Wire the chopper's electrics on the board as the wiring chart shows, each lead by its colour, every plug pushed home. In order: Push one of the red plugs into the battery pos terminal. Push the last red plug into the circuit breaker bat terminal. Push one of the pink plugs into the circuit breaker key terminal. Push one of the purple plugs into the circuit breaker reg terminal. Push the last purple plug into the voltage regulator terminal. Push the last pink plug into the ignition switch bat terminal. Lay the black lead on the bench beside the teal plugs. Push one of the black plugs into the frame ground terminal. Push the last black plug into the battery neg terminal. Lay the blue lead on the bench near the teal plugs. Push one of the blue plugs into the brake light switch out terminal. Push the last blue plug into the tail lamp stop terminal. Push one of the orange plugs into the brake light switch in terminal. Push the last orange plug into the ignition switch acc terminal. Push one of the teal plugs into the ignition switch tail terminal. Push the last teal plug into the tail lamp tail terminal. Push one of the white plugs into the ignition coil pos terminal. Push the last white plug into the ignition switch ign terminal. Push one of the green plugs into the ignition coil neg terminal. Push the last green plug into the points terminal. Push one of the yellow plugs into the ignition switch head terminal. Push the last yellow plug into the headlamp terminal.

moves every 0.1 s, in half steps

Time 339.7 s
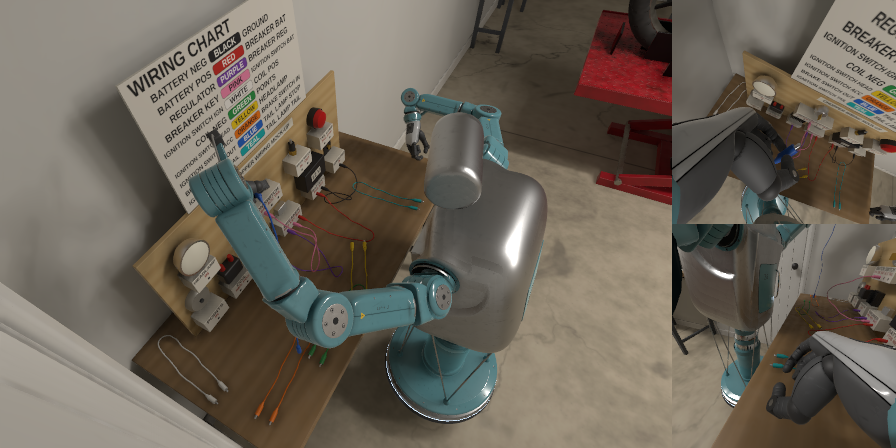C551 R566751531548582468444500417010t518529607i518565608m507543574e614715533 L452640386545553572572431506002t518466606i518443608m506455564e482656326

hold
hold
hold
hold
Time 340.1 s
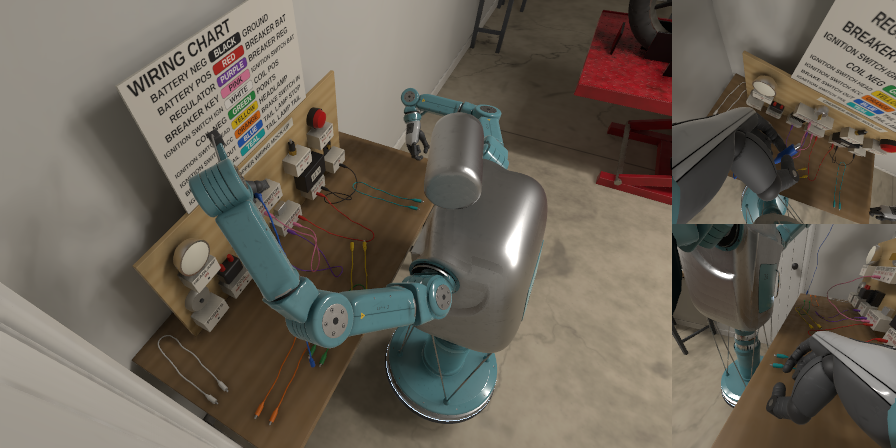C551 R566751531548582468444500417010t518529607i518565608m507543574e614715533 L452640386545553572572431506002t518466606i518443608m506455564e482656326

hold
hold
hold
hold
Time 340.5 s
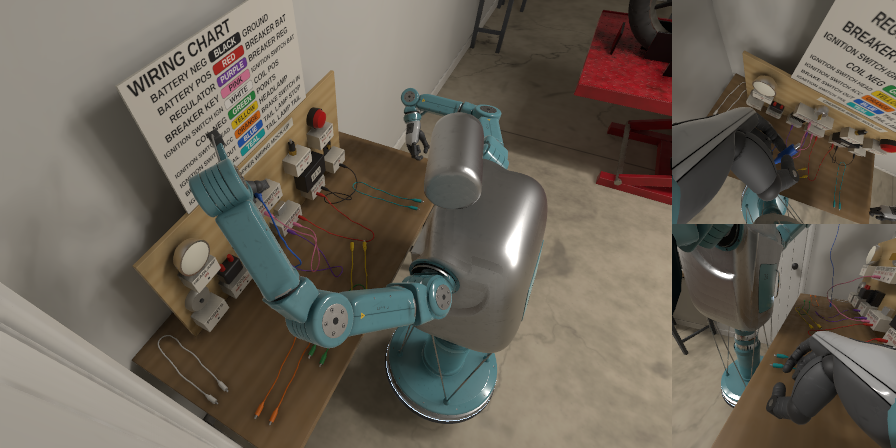C551 R566751531548582468444500417010t518529607i518565608m507543574e614715533 L452640386545553572572431506002t518466606i518443608m506455564e482656326

hold
hold
hold
hold
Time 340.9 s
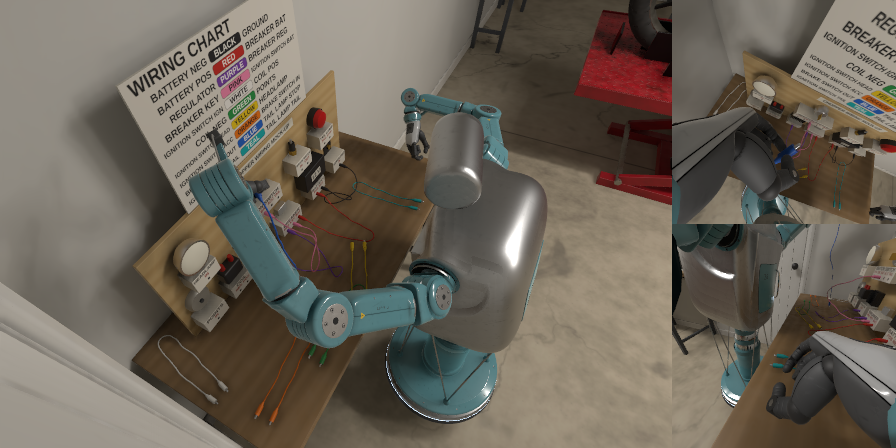C551 R566751531548582468444500417010t518529607i518565608m507543574e614715533 L452640386545553572572431506002t518466606i518443608m506455564e482656326

hold
hold
hold
hold
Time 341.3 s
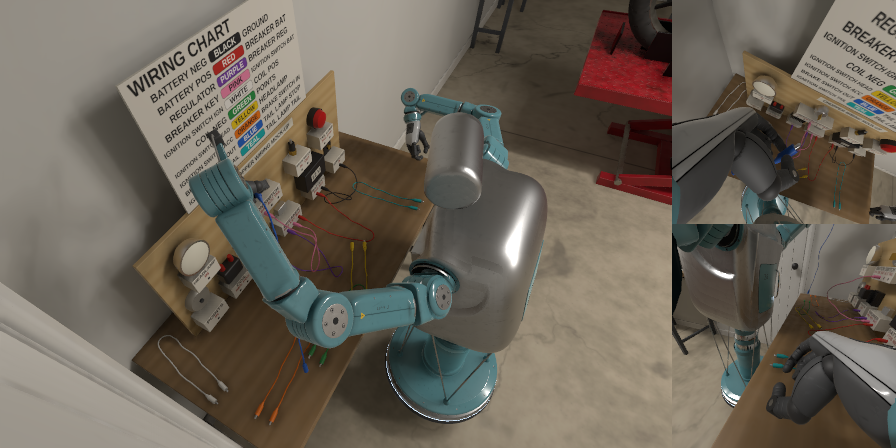C551 R566751531548582468444500417010t518529607i518565608m507543574e614715533 L452640386545553572572431506002t518466606i518443608m506455564e482656326

hold
hold
hold
hold
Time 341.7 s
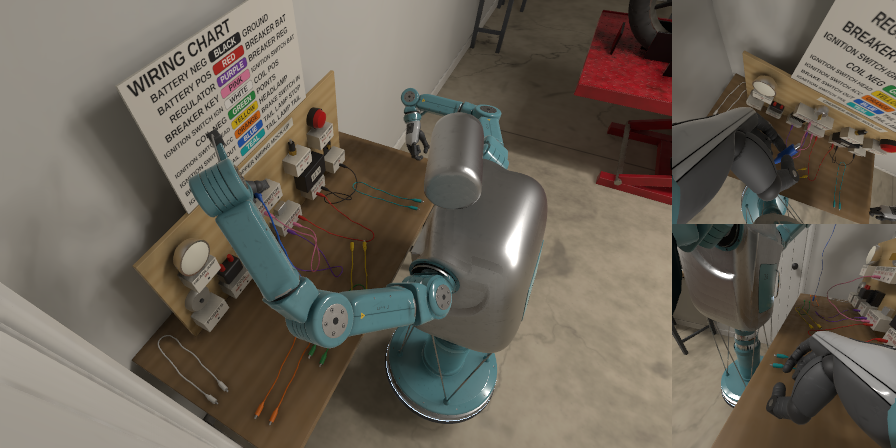C551 R566751531548582468444500417010t518529607i518565608m507543574e614715533 L452640386545553572572431506002t518466606i518443608m506455564e482656326

hold
hold
hold
hold
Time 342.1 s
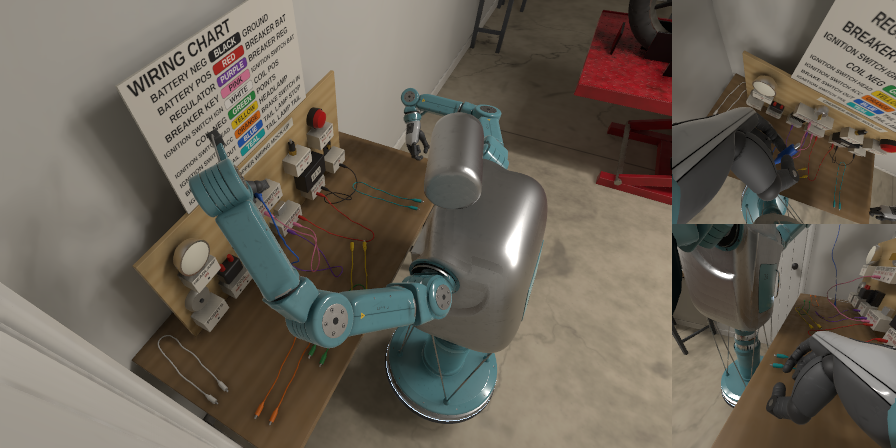C551 R566751531548582468444500417010t518529607i518565608m507543574e614715533 L452640386545553572572431506002t518466606i518443608m506455564e482656326

hold
hold
hold
hold
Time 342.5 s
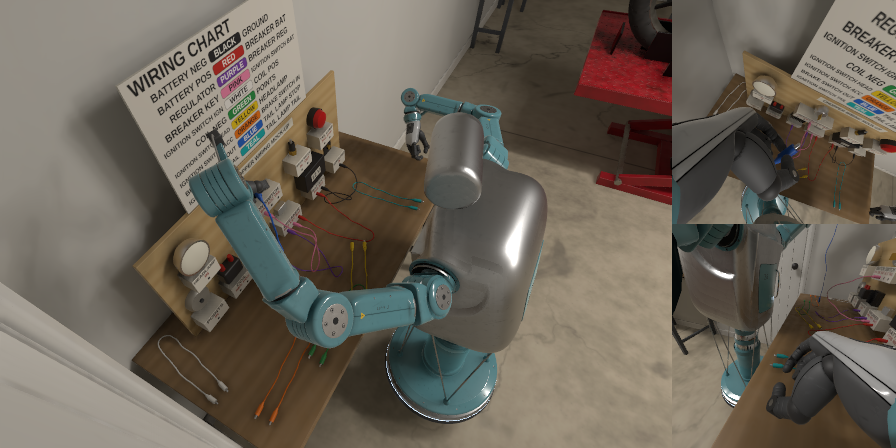C551 R566751531548582468444500417010t518529607i518565608m507543574e614715533 L452640386545553572572431506002t518466606i518443608m506455564e482656326

hold
hold
hold
hold
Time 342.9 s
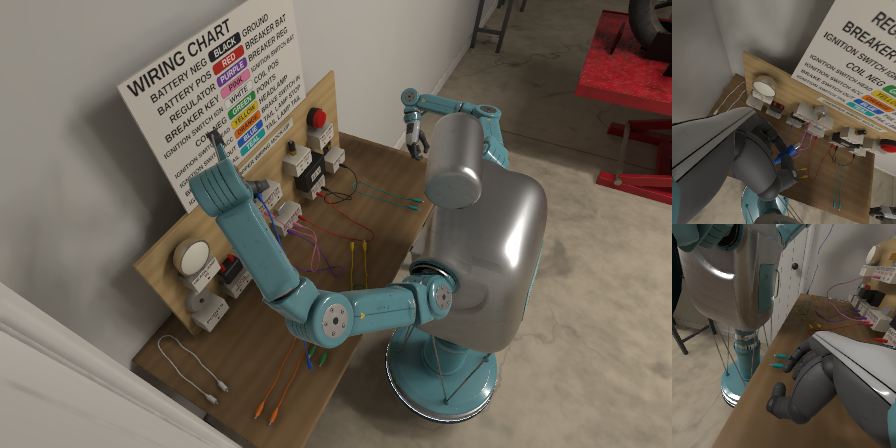C551 R566751531548582468444500417010t518529607i518565608m507543574e614715533 L452640386545553572572431506002t518466606i518443608m506455564e482656326

hold
hold
hold
hold
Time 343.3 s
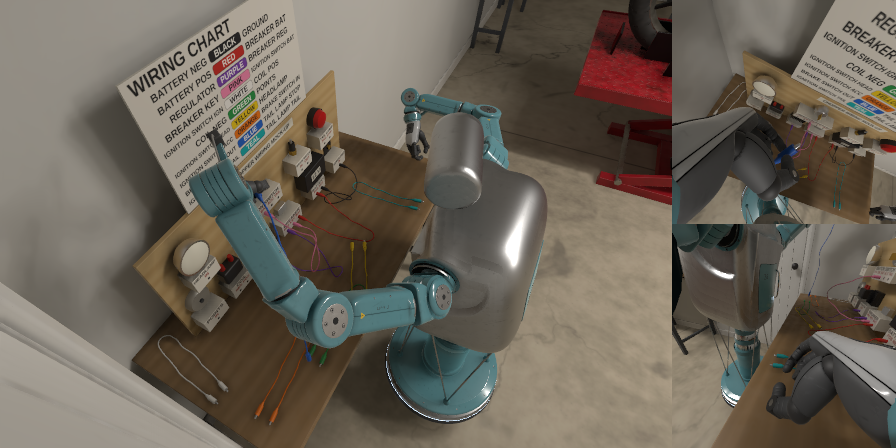C551 R566751531548582468444500417010t518529607i518565608m507543574e614715533 L452640386545553572572431506002t518466606i518443608m506455564e482656326

hold
hold
hold
hold
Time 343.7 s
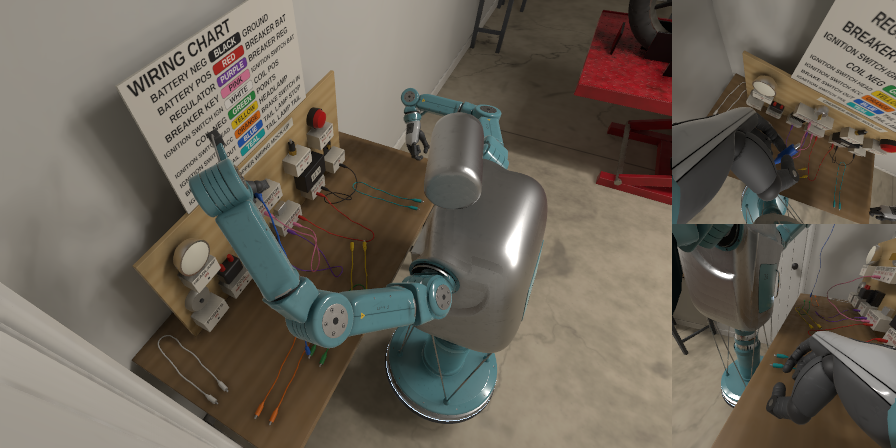C551 R566751531548582468444500417010t518529607i518565608m507543574e614715533 L452640386545553572572431506002t518466606i518443608m506455564e482656326

hold
hold
hold
hold
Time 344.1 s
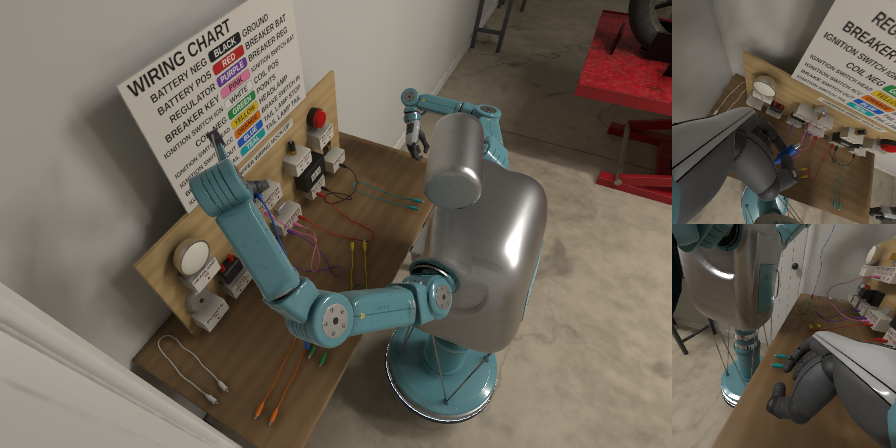C551 R566751531548582468444500417010t518529607i518565608m507543574e614715533 L452640386545553572572431506002t518466606i518443608m506455564e482656326

hold
hold
hold
hold
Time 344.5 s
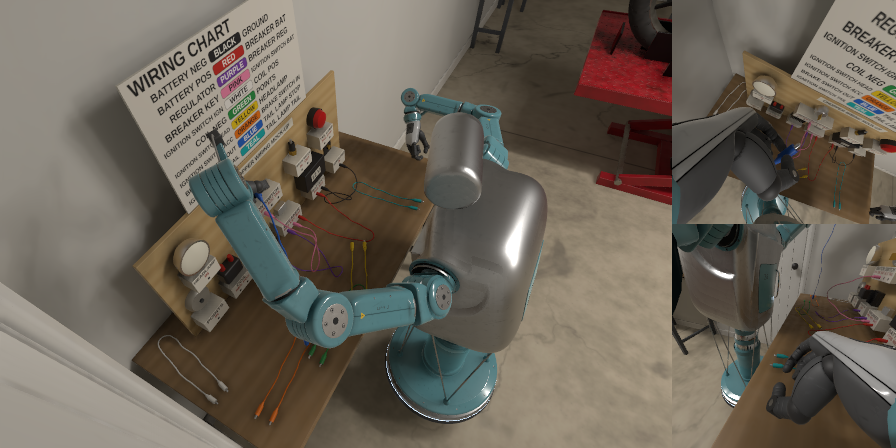C551 R566751531548582468444500417010t518529607i518565608m507543574e614715533 L452640386545553572572431506002t518466606i518443608m506455564e482656326

hold
hold
hold
hold
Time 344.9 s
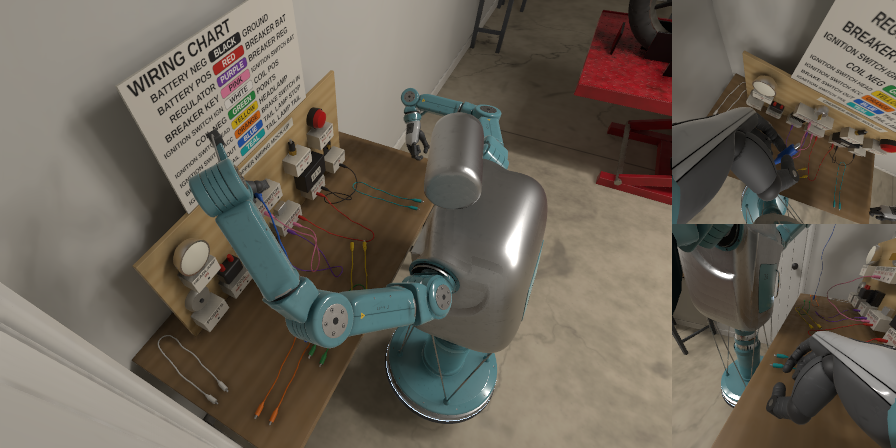C551 R566751531548582468444500417010t518529607i518565608m507543574e614715533 L452640386545553572572431506002t518466606i518443608m506455564e482656326

hold
hold
hold
hold
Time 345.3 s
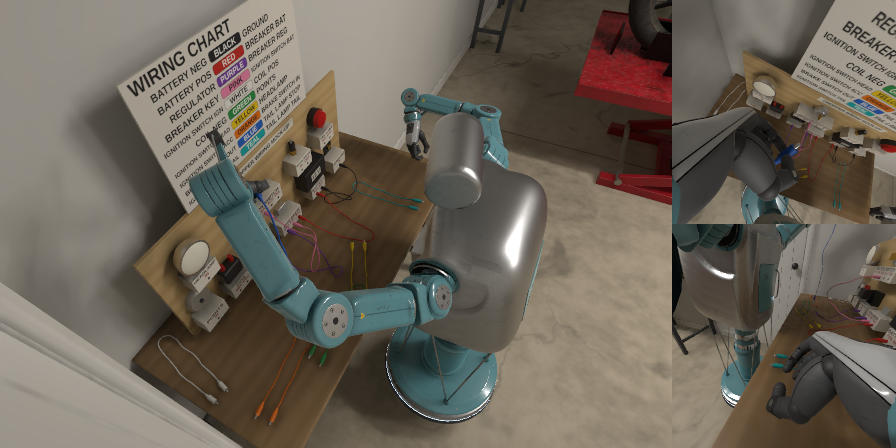C551 R566751531548582468444500417010t518529607i518565608m507543574e614715533 L452640386545553572572431506002t518466606i518443608m506455564e482656326

hold
hold
hold
hold
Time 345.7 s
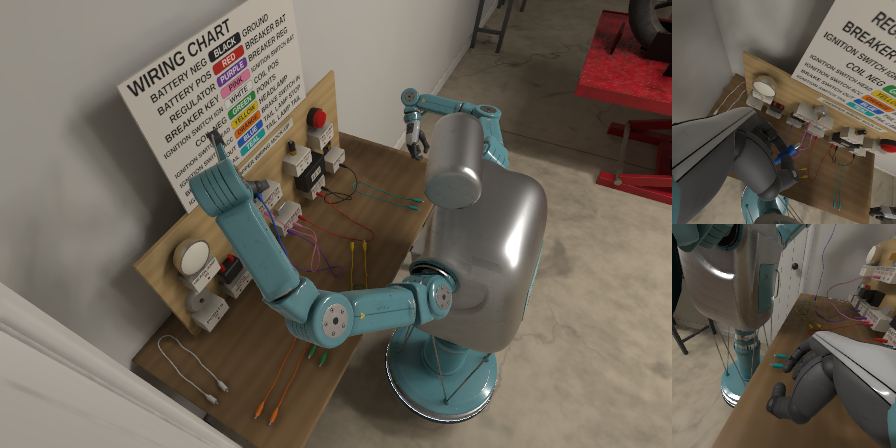C551 R566751531548582468444500417010t518529607i518565608m507543574e614715533 L452640386545553572572431506002t518466606i518443608m506455564e482656326

hold
hold
hold
hold
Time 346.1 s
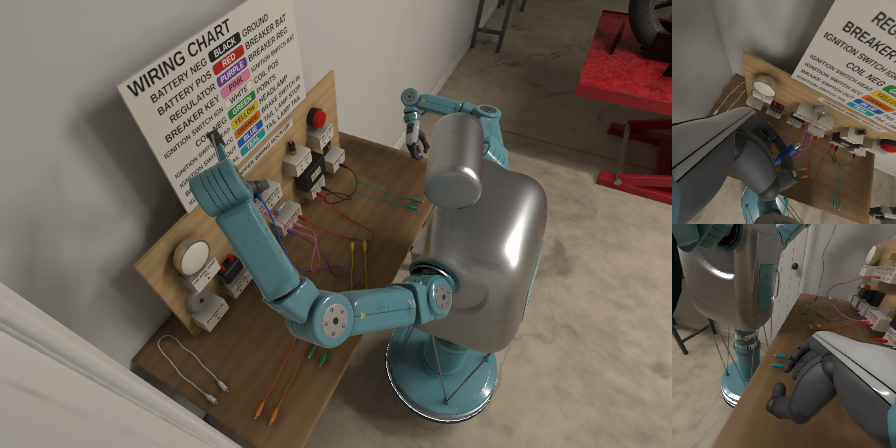C551 R566751531548582468444500417010t518529607i518565608m507543574e614715533 L452640386545553572572431506002t518466606i518443608m506455564e482656326

hold
hold
hold
hold
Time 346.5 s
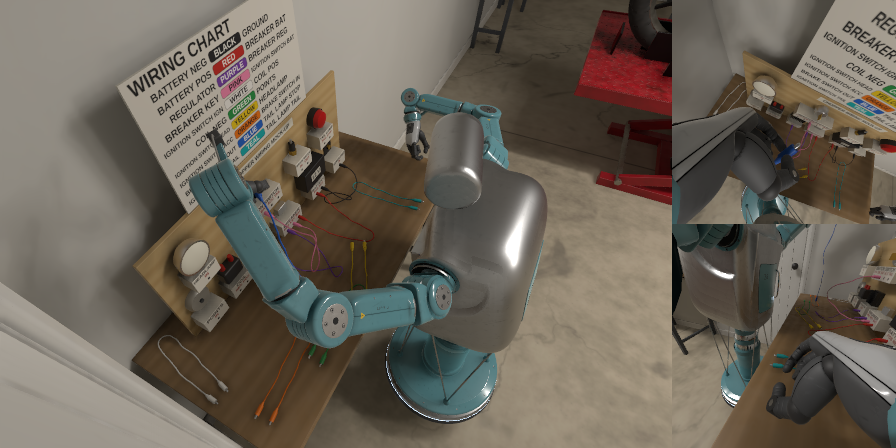C551 R566751531548582468444500417010t518529607i518565608m507543574e614715533 L452640386545553572572431506002t518466606i518443608m506455564e482656326

hold
hold
hold
hold
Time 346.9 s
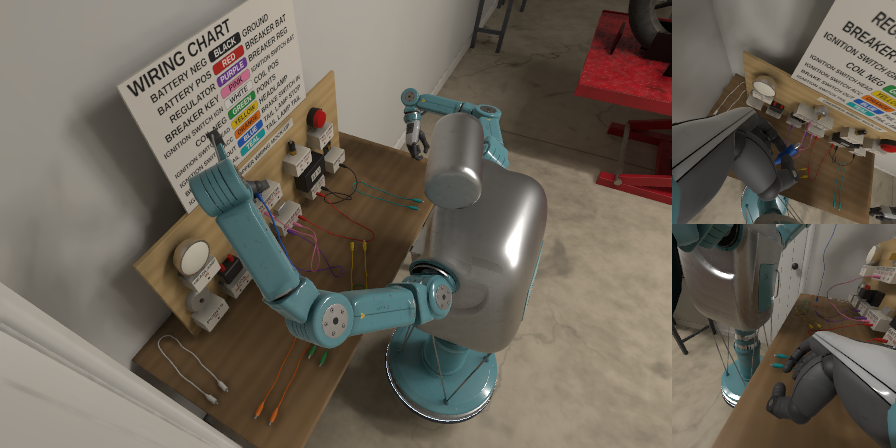C551 R566751531548582468444500417010t518529607i518565608m507543574e614715533 L452640386545553572572431506002t518466606i518443608m506455564e482656326

hold
hold
hold
hold
